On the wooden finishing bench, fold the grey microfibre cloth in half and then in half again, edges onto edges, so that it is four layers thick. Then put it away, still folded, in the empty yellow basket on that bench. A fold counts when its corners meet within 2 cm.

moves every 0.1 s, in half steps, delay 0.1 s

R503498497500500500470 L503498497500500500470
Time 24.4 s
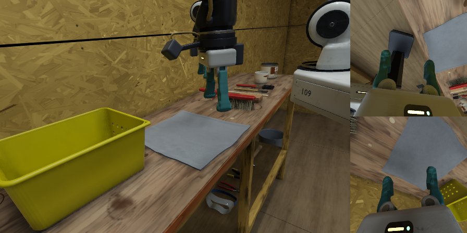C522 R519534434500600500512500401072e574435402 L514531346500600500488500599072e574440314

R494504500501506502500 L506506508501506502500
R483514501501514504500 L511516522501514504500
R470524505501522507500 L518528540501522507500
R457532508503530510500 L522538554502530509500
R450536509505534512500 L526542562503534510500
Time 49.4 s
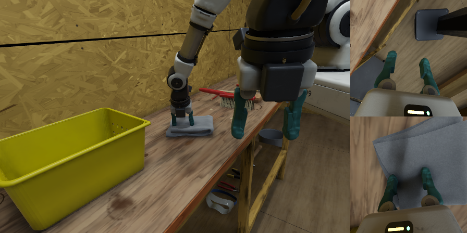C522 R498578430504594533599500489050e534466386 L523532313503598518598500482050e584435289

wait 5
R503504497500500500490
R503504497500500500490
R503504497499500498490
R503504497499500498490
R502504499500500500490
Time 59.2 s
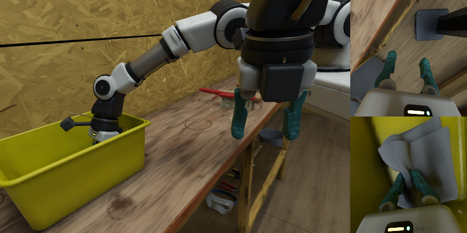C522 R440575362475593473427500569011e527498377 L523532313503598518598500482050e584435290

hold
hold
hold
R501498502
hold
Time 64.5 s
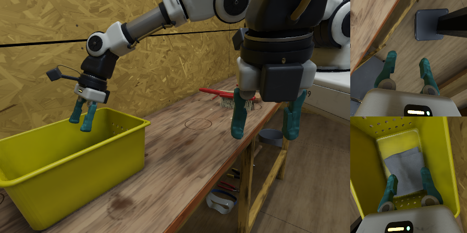C522 R431547369460587473428488568050e528482380 L523532313503598518598500482050e584435290

hold
hold
R504506499e499512496 L503506500e496510498
R504522499e499528496 L503522500e496526498
R504540499e499544498 L503540500e495540497
R503550500e498552501 L502550499e492548494
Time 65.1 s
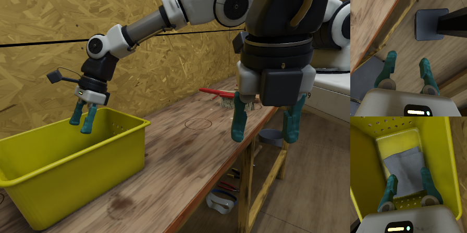C522 R431551369460587473428488568050e528486379 L523535313503598518598500482050e584439289

R503550500e497554503 L502552499e492548494
R503544500e498550501 L502544499e496546498
R503540500e498548501 L503540500e497544500
R503540500e498548501 L503540500e497544500
R503534500e500544500 L503534500e501542502
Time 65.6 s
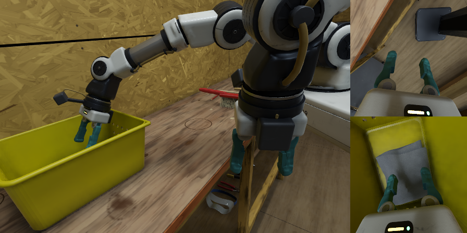C522 R431563369460587473428488568050e528498380 L523548313503598518598500482050e583451289

R503520500e500532500 L503520500e505532503
hold
hold
hold
hold
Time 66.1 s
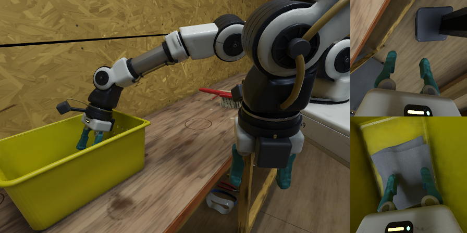C522 R431567369460587473428488568050e528502379 L523552313503598517598500482050e584455290

hold
R503502500
R503520500497500497500
R503538500495500494500
R504546502493500495500
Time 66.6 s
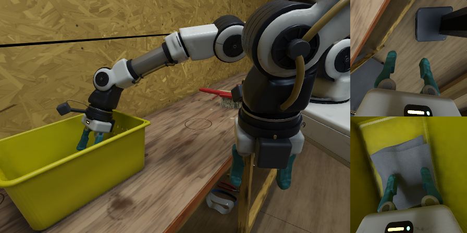C522 R431570369461588472427490568050e527506381 L523552313503598518598500482050e584455290

R503540500493500495500
R503528500
hold
R503510500
R501508502
